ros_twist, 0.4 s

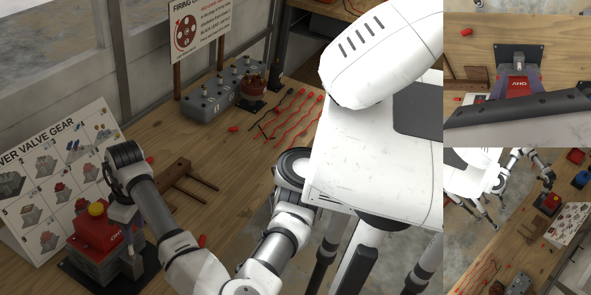R 591 149 191, 1 0 -100, 4 100 0, 39. Base. Camera 256 667 957, 20 -74 -64, -95 -30 5

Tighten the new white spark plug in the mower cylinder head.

twist: {linear: {x: -0.148, y: -0.029, z: 0.190}, angular: {x: 0.00, y: 0.00, z: 0.84}}
gripper: {position: 0.060}
cmd_vel: {linear: {x: 0.000, y: 0.000}, angular: {z: 0.000}}
